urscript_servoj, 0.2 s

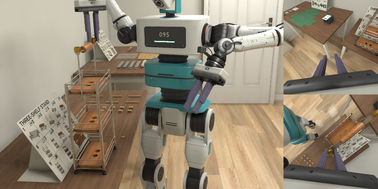R joints 0 148 24 107 -29 88 149, 336 -263 541, 1 0 -100, 87 -49 1, 24. L joints 116 77 -118 133 69 -49 36, 472 233 325, 57 -29 -77, -46 -89 0, 32. Torso joints 400. Base. Camera 1500 557 729, -85 -43 -31, -44 90 -4
servoj([0.0030, 2.5799, 0.4234, 1.8601, -0.5102, 1.5382, 2.5922]) # right
rq_move(206) # right
servoj([2.0161, 1.3418, -2.0596, 2.3130, 1.2128, -0.8610, 0.6365]) # left
rq_move(190) # left
set_torso([0.400])
set_base([0.000, 0.000, 0.0000])

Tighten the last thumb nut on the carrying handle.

rq_move(178) # right
set_base([0.000, 0.000, 0.0004])
